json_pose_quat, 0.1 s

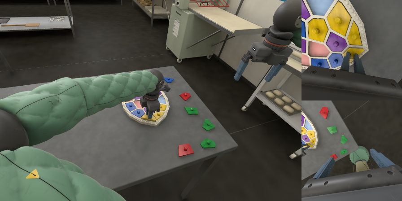R 638 68 307, 0 0 -100, 0 -100 0, 110. L 672 432 40, 0 0 -100, -95 -31 0, 13. Base. Camera 177 482 615, 72 -7 -69, -3 -100 8
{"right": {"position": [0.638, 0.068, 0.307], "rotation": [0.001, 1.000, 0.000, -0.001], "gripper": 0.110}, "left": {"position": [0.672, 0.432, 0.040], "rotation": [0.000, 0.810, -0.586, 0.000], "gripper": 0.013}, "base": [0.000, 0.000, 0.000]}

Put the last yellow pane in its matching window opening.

{"left": {"position": [0.670, 0.432, 0.037], "gripper": 0.008}}
